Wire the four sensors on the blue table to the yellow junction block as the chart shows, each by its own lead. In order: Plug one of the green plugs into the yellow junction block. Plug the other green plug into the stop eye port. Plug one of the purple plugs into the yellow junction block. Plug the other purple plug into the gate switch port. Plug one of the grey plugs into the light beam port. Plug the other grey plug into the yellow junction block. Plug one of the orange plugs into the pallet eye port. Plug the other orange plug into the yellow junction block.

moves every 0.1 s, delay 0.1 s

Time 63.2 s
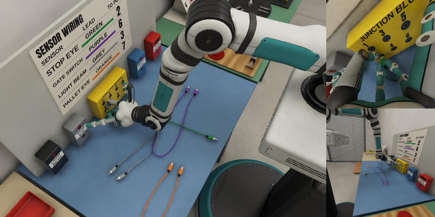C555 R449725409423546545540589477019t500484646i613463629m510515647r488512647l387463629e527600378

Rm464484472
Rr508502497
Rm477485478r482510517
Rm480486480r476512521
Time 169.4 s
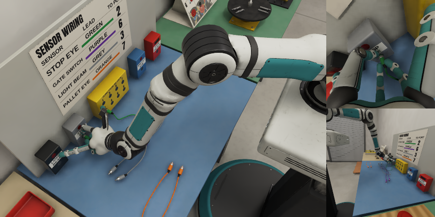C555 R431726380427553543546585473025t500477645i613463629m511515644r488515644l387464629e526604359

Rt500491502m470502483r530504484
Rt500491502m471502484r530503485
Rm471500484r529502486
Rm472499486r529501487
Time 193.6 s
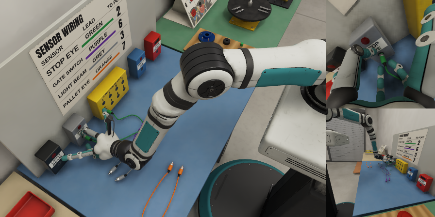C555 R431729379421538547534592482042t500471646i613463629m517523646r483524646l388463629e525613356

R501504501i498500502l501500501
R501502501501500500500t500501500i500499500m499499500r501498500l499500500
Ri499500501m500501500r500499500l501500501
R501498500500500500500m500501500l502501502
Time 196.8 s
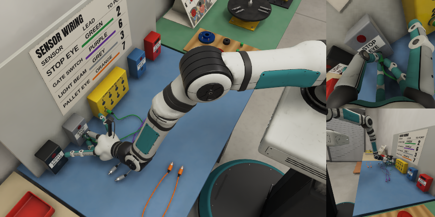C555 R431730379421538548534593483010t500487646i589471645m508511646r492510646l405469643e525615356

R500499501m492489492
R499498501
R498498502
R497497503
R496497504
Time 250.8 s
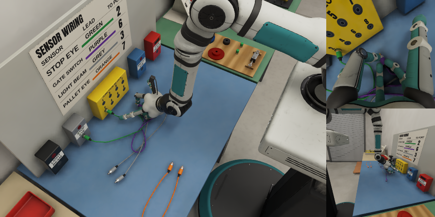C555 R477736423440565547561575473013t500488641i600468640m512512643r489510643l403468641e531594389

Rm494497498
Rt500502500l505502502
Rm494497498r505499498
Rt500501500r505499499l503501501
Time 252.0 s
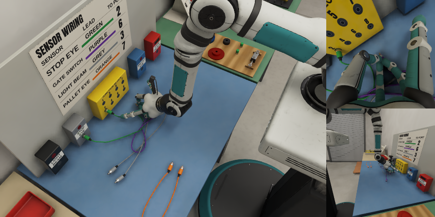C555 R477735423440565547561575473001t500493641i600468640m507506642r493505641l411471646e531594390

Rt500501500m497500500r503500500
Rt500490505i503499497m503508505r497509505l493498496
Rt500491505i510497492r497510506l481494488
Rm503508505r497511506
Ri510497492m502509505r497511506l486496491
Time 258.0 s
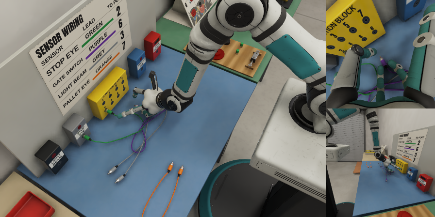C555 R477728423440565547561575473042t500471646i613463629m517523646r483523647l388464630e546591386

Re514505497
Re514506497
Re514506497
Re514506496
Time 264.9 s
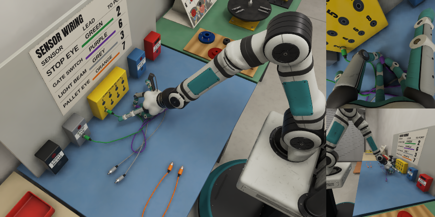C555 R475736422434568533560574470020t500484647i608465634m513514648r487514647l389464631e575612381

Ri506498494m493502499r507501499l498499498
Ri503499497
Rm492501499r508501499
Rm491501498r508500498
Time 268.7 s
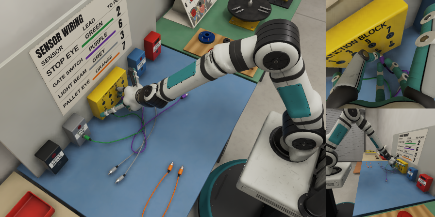C555 R460726426444567549567572479018t500484647i613463629m511513647r488513647l387463629e569615378

R498498502m477495489r523495489
R498499502
R498499502
Rr524495489
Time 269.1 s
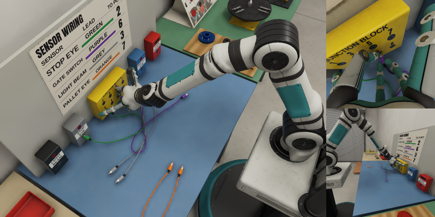C555 R459726426444567549567571479018t500484647i613463629m511513647r489513647l387463629e568616379

Rm476495489
Rm476495488
Rr525495488
R499498502m475494488
R498498503
R497498503
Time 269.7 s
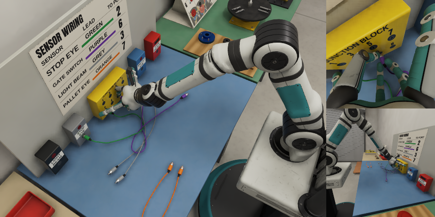C555 R459726426444567548567571479018t500484647i613463629m511514647r489513647l387463629e568616379

R497499503m474494487r526495487
R496498504
R496498504
R496498504m473493487r527494487
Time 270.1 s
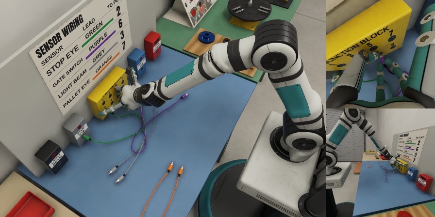C555 R459726427444567548567571479019t500484647i613463629m511514647r489514647l387463629e568616379

R496498504
R496498504m473493486
Rr528493486
Rt500498501m472492486
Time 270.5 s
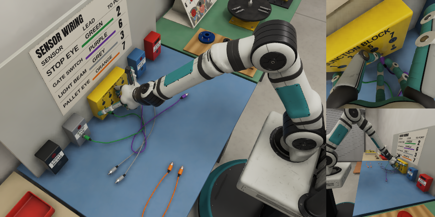C555 R458726427444567548567571479018t500486646i613463629m511514647r489514647l387463629e567616379

R498499503m472492485
Rt500497501
Rr529493485
Rt500496501m471491484r529492485
R497498504t500496502
hold
R496498505
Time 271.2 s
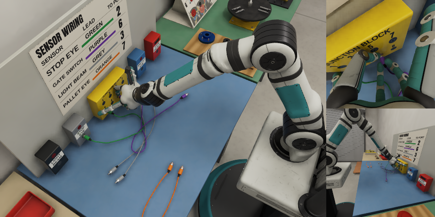C555 R458726427444567548567571479018t500486645i613463629m511514647r489514647l387463629e567616379

R496498505501500501500t500495502m470491483r530492484
Rt500494503m470490483
Rr531491483
Rt500493503
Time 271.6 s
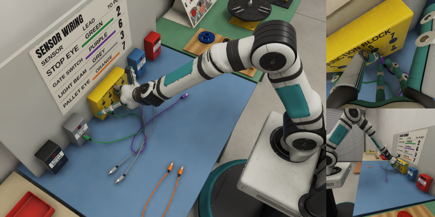C555 R458726427444567549567571479017t500486645i613463629m511514647r489514647l387463629e567617379

R497498504
R498498503t500492504
R499499502m469489482r532491483
R501499502t500492504r532491482
R502499501r532491482
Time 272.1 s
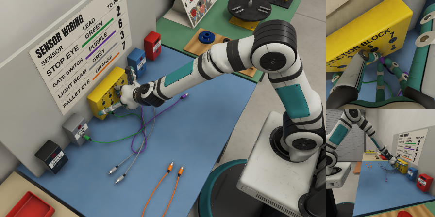C555 R458726427443567549567572480017t500485647i613463629m511513647r489513647l387463629e567616379

R502499501t500492503
R503499501m469491482
Rr533492482
Rm468492481r533493481
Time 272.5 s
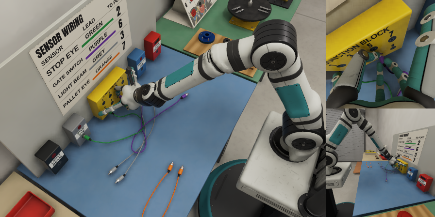C555 R458727427443566549567572480017t500483647i613463629m511511647r489512647l387463629e568616379

Rm468493481
hold
Rr534494481
R501498501
R500498501t500494502m467494481r534494480
hold
R500498502t500494503r535494480
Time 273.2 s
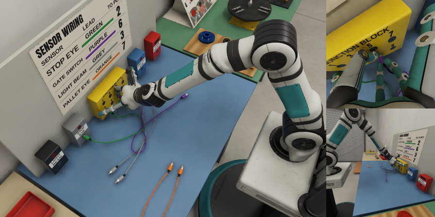C555 R458726427443566549567572480017t500483646i613463629m511511647r489512647l387463629e568616379

Rm467495481
Rt500495503r535495480
hold
R500499501m466495480r536495479
Rm466496481
hold
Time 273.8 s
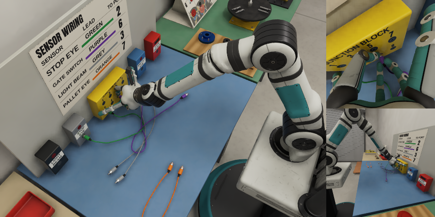C555 R458726427443566549567572480016t500484646i613463629m511512646r489512646l387463629e568616379

hold
hold
Rm465497480
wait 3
Rt500494502
Rr536495478
hold
Rm465497481
hold
Rt500494503
hold
Rr536496479
hold
hold
Rm465497482
Rr536495480
R500498502500500501500t500491503m466500482r535497480
R500498502502499503500r535498480
R500497502503499505500t500489503m467501483r534498481
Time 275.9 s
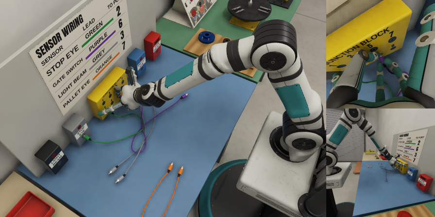C555 R458726427442565549565573481017t500484646i613463629m511512646r489512646l387463629e568616379

R500497501503499506500t500487503m468502483r533500481
R500496501503499506500t500486503m468502484r533500482
R500497501502499504500m469502484
Rt500486504r533499482
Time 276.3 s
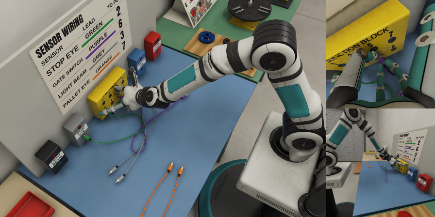C555 R458726427437559551561578484021t500482645i613463629m511515646r488515646l387463629e567616379

Rt500486505
Rt500486506m469500485r533498483
Rm470500485r533498483
Rm470500486
R500497501501500501500t500484506m471502486r532500484
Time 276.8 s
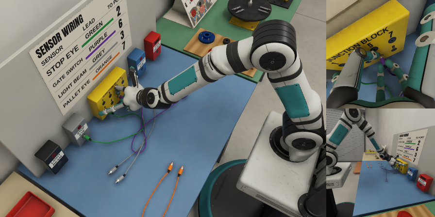C555 R458726427437558551560578485023t500482644i613463629m511516646r488516646l387463629e567616379

R500497501502499503500t500483506
R500497501503499505500t500480507m472503487r531501485
R501497501504499506500m473503487
R501497500504498507500t500478506m474503487r529501485
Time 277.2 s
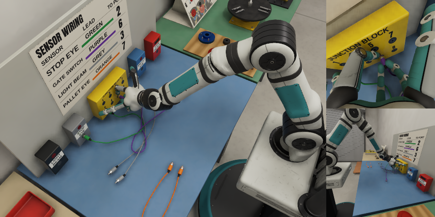C555 R458726427433552552555582489027t500481645i613463629m511520646r488519646l387463629e567617379

R501498501504498507500t500477506m474502488
R501498501504498506500m475501488r528499485
R500498501502499504500t500478506m475500489r527499486
R500497501t500479506
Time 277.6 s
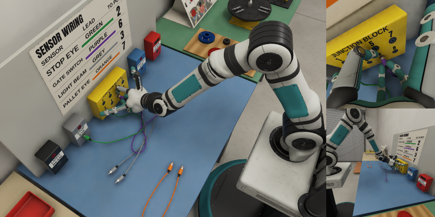C555 R458725427427544552549587494033t500477645i613463629m512522646r489522646l387463629e565618380

Rr527498487
Rm476499489r526497487
Rt500480507m476499490
Rm477498490r525497488
hold
Rm478498491r525496489
Rm478497491r524496489
Rm479497491
Rr523495489
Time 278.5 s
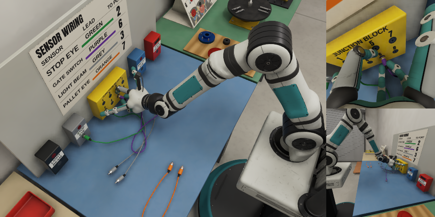C555 R458725427427544552548588494033t500476646i613463629m512521646r489522646l387463629e565618379

Rm480497492
Rm480496492r522495490
hold
Rt500481506m481496492r521495490
Rr520495490
Rm482496492
Rr519494491
Rt500482506m483496492
Rm483495493r518494492
Rm484495493r517494492
hold
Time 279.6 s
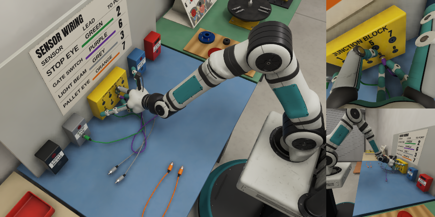C555 R459725427427544552548587494031t500475646i613463629m512520646r489520646l387463629e566618379

Rt500483506m485496493r516494492
Rm485497494r515495493
Rm486497494
R498497502t500484505r514495493
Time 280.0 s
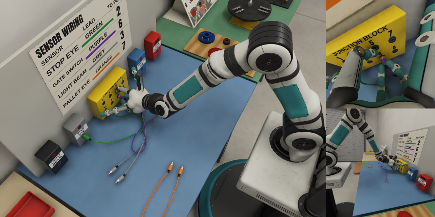C555 R459725427427544552548587494031t500476646i613463629m512520646r489520646l387463629e566618379

Rm487497494r513495493
hold
Rm488498495r512496494
hold
Rt500483505m490500496r510498495
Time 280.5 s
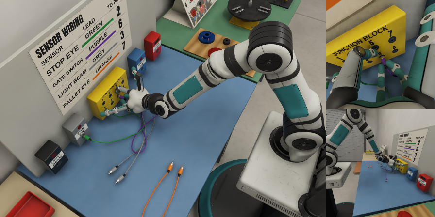C555 R459725427427544552548587494030t500476646i613463629m512519645r488519645l387463629e566618379

R497496502t500481504m491502496r509500495
R496495502m492502497r508500496
Rm493503497r507501496
Rt500480505m494503498r506501497
Rm494502499r506501498
Rt500480506m495502500r505501499
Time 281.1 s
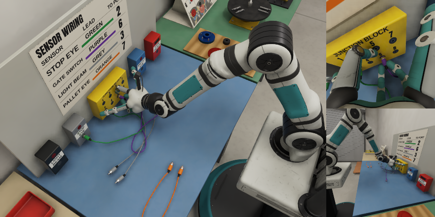C555 R458725427427544552548587494034t500475645i613463629m512522645r488521644l387463629e566617379

Rt500480506m496502500r504501499
Rt500480506r503501500
Rm497502500
Rt500480506m498502500r502501501
Rm499502500r501501501
Rt500480506m499502500r500501501
Rt500480506m500502500
Rm500502501r499502501
Rt500480506m501502501r499502501
Rr498502501
Rm501501501
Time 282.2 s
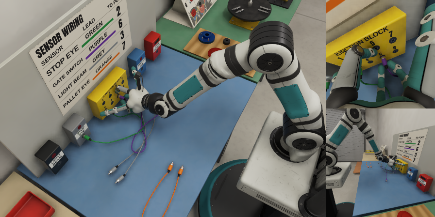C555 R459725426427544552548587494040t500473646i613463629m516524647r484523647l387463629e566617379

Rm502500501r498500501
Rm502499500r498499500
hold
hold
Rm500499500
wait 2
R498498502t500481506
R499500502
R499503502
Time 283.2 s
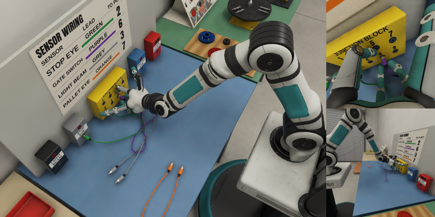C555 R459725426427544552548587494040t500472647i613463629m516523647r484522647l387463629e566617379

R499506503500501499500
R498509504500501499500t500485504
R497510505t500498502m499499500r501499500
R496510506t500505499i499500501l501501501
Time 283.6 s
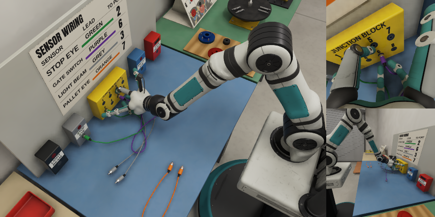C555 R460727426427543553548588494043t500466648i613463629m516522647r484522647l387463629e564619379

R496508506499501498500t500506498i498501502l502501502
R497504504t500504499i501500500l499500500
hold
hold
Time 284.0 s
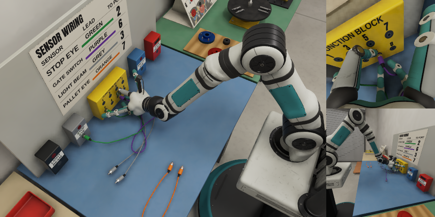C555 R459730427428544554549587494036t500476645i613464630m515522647r484521647l387463629e563620380

Rt500497502
hold
R501500500497500501500t500496502
R502500500495500503500t500495502
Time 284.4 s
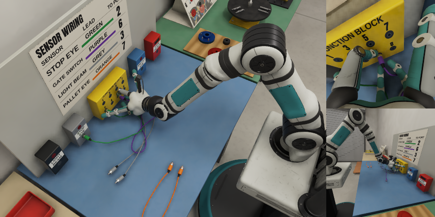C555 R459730427428545553548587492035t500476646i612464630m515522647r484521647l388464630e563620380

R503500500494500504500t500495502
R503500501493500503500t500498501m499498500r501499500
R503500501494500503500t500503499i500500499m499498499r502498499l499500499
R502499500496499503500t500507497i498500501m497495498r504495498l501500501
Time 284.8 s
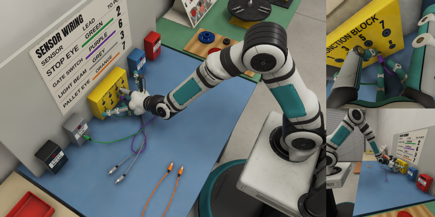C555 R460730427426546549544588484035t500474647i612464630m514520646r485521647l389464631e564619381

Rt500501500i502499498m500500501r501499500l498499498
R501499500499500500500i502499498m500501501
Ri503499498m501502501l498499498
Rt500502500i502499498m498498500r501498500
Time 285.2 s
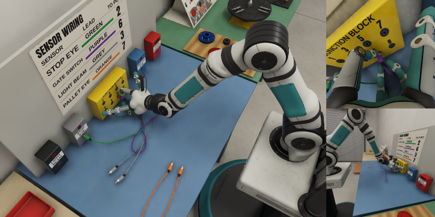C555 R460730427425546548543588483032t500476647i611464631m514519647r486519646l387463629e564619381

Rt500503499m498498499r501498499
Rt500508496i499500501m495494497r504495497l502501502
Rt500501500i501500499m499499500r501499500l500501500
Rt500502499m498498499r501498499
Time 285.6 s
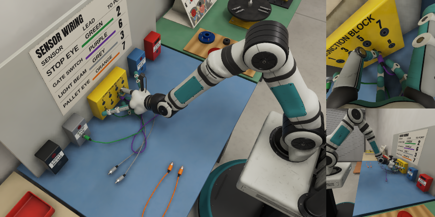C555 R460730427425546548543588483022t500481644i611464631m511515645r489516645l388464630e564619381

Rt500496502m501502501r498502502l499500499
Rt500501502m499498501r500499502l499499499
Rm498498501r501498501
Rt500504501r503497501
Rt500505498m497497498r503496498l501500501
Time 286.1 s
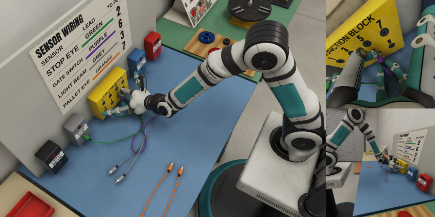C555 R460730427425546548543588483021t500481647i611464631m511514647r489515647l387463629e564619381

Rt500511494i499500501m494492495r506492495l503501503
Rt500501500i503499497m499499500r501499500l501500500
Rt500498501i502499498m501502501r499501501
Rt500503499i501500499m498498499r502498499l500500499
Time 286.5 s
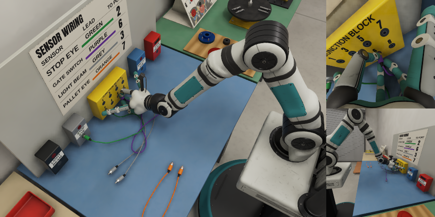C555 R460730427425546548543588483015t500485646i611464631m509512646r491513646l389464631e564619381

Rt500511494i497501502m494492495r506492495l501501501
Rt500510495i495502504m495493496r505493496l502501502
Rt500509495i496501504r505493496l502501502
Rt500509495i498501502m495494496l502501502
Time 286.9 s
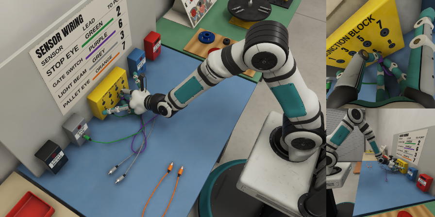C555 R460730427425546548543589483012t500486645i604466637m508511645r491511645l394466636e564619381

Rt500510494i499500500m495493495r506492495l503501502
Rt500511494i498501501m494492495l503501502
Rt500512493i498501502r507491494l502501502
R501499501t500513493i494502504m493491494l505501503
R499499502t500513492r507490493l506502504
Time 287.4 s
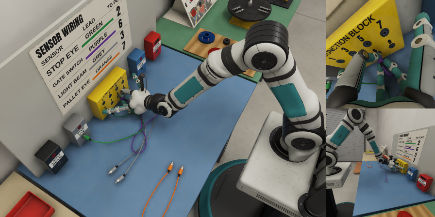C555 R459730427425546548543589483011t500486645i600468640m508511645r492511645l399467639e564619381

R498498502
R497498503i496501502l505501503
R496498504i496501502l504501502
R496499504
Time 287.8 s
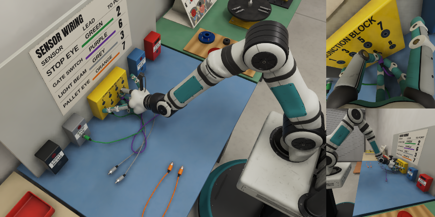C555 R459730428425546548543588483010t500489643i595469642m508511645r491511645l405469643e564619382

R496499504t500511494i496501502l503501501
R496499504i496501502l503501502
Ri496501502l504501502
hold
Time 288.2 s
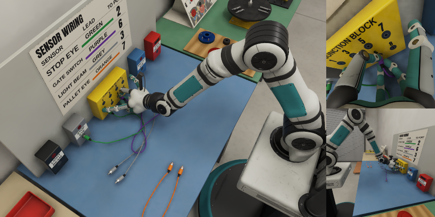C555 R458729428425546547544588483010t500489643i591470645m508511645r491512646l405470643e564619382

hold
R496500504
R495500505
R494500505
R494500505
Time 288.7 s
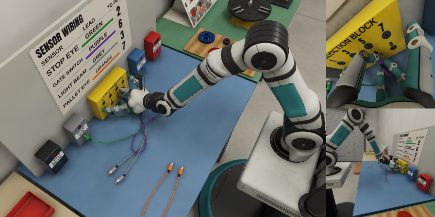C555 R458729428425546547543588483010t500490643i590471645m508511645r491512646l405470643e564619382

R494500505
hold
R494500505
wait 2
R496501504
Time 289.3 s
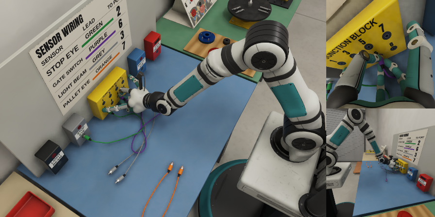C555 R458729428424546546543589484010t500490643i590471645m508512645r491512646l405471643e564619382

R497501503
R499501502
R500501501500502500500
R501502500
R502502500i499501500l505500502
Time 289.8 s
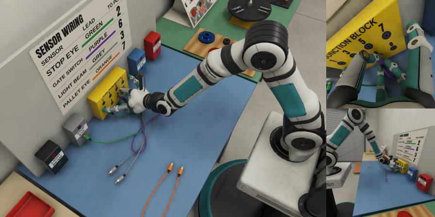C555 R458729428424545547543589483010t500490643i590471645m509511646r491512646l405470643e564619382

hold
hold
R502501500
hold
R503501500
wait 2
Rt500509495i502499499m494492495r507492495l502500501
R502501500t500502499i510496495m496496497r504496497l496498497
Rt500493502i519493488m501503500r499503500l486495491
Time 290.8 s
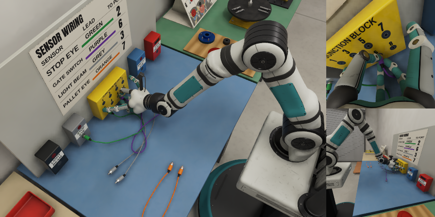C555 R458730428424545548542589483011t500489644i590471645m509511646r491512646l407471643e564619382

Rt500491503m503506501r497505501l482493488
R502500500t500490503i512496491m503506501l485495489
Rt500493502i509497493m503506501l491497493
Rt500498501
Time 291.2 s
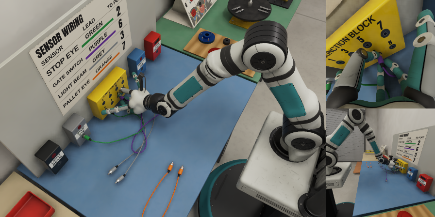C555 R459730428425546548543589483023t500480646i608465633m512515646r489516647l390464632e564619382

Rt500498501i504499497m502504501r499501500
R503499500t500495500m504506500r497503499
R504499499t500497500m502504500r499502499
R504498498t500495500m504506500r497504500
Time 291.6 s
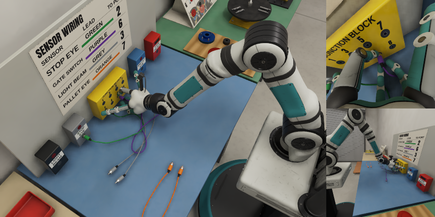C555 R459730427425546548543589483032t500476647i613463629m515521646r487518646l387463629e564619381

R504498498t500496500m504506500r497505500
Rm504506500
hold
R502499500
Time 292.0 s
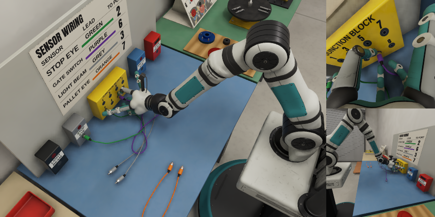C555 R460730427425546548543589483043t500472647i612463630m519526646r484523646l387463629e565618381

Rm500501500
Rt500499500r499501500
R503498499m500499500
R505496497
